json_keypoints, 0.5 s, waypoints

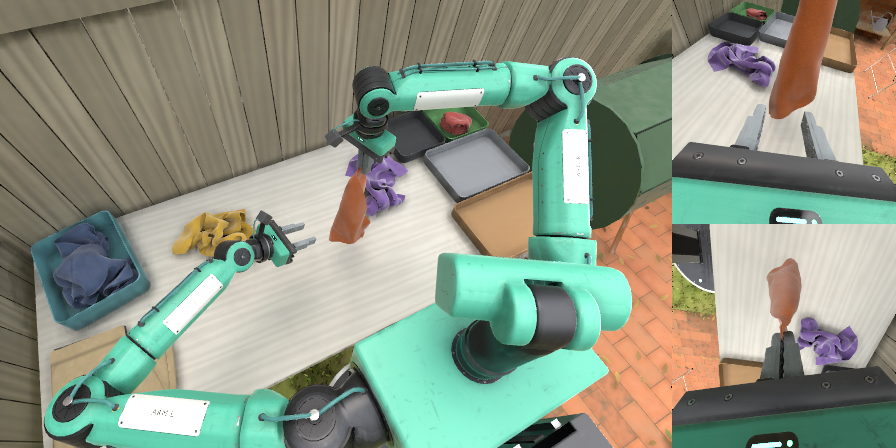R 513 -69 427, 0 -1 -100, 95 32 0, 2. L 509 95 247, 16 -89 -42, -98 -17 0, 43. Base. Camera 47 252 1067, 47 -25 -85, -44 -90 2
{"right": {"points": [513.3, -68.2, 546.6, 502.6, -72.7, 426.6, 523.5, -65.6, 426.5]}, "left": {"points": [490.0, 202.1, 297.8, 477.6, 89.4, 247.4, 539.9, 100.3, 247.2]}, "base": [0.0, 0.0, 0.000]}

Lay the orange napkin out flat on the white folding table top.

{"right": {"points": [513.0, -68.5, 546.9, 502.6, -65.2, 426.9, 522.7, -72.3, 426.8]}, "left": {"points": [475.6, 192.4, 311.6, 470.7, 79.0, 261.4, 532.1, 94.2, 261.1]}, "base": [0.0, 0.1, 0.000]}
